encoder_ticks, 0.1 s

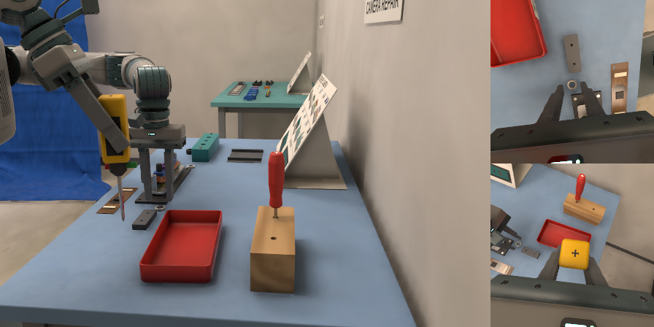R joints 111 84 -87 117 -92 83 -151, 552 -502 232, 52 4 -86, 8 -100 0, 42. L joints 89 -20 -90 57 89 -90 -24, 576 -257 37, 0 0 -100, -98 19 0, 40. Torso joints 571. Camera 695 -1205 402, 8 95 -30, 100 -9 0
3309,3008,1058,3380,996,2988,329,42,3061,1824,1026,2695,3059,1024,1770,40,571

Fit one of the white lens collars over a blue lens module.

3310,3008,1059,3380,996,2990,329,32,3057,1826,1024,2698,3057,1028,1771,40,571
